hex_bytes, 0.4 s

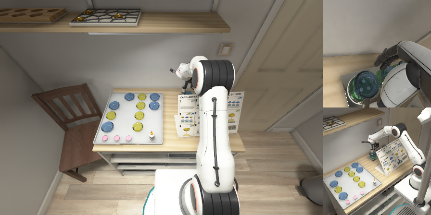R 216 717 768, 0 100 1, 71 -1 70, 96, tips 22 7 177, 34 125 178, 9 125 178, -14 57 94, -30 55 85. Base. Head 0 50. Camera 828, 0 77 64, 100 0 0

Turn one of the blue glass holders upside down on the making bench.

81471C6F87A07917224B0800800800800800800800800800800800800800800800800800800800800
